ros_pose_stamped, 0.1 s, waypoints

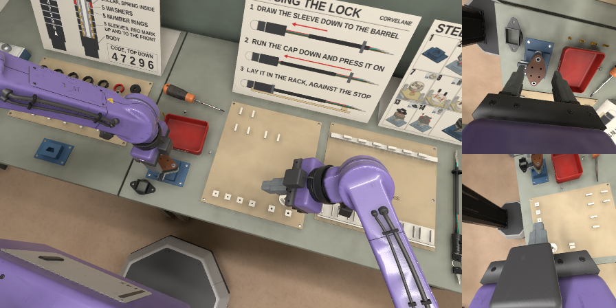R 398 -238 175, -5 64 -77, 100 8 0, 0. L 402 45 91, 0 0 -100, 100 7 0, 56. Base. Camera 218 -217 787, 34 13 -93, 34 -94 0
right_pose: {position: {x: 0.3977, y: -0.2377, z: 0.1754}, orientation: {x: -0.638, y: -0.690, z: -0.232, w: 0.252}}
right_gripper: {position: 0.0000}
left_pose: {position: {x: 0.4024, y: 0.0449, z: 0.0912}, orientation: {x: 0.681, y: 0.732, z: 0.001, w: 0.001}}
left_gripper: {position: 0.0558}
base: {forward: 0.0000, left: 0.0000, turn_left: 0.000}

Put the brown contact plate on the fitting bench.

right_pose: {position: {x: 0.3982, y: -0.2367, z: 0.1752}, orientation: {x: -0.642, y: -0.686, z: -0.232, w: 0.254}}
left_pose: {position: {x: 0.3977, y: 0.0418, z: 0.0811}, orientation: {x: 0.683, y: 0.731, z: 0.001, w: 0.002}}
base: {forward: 0.0009, left: 0.0001, turn_left: 0.001}
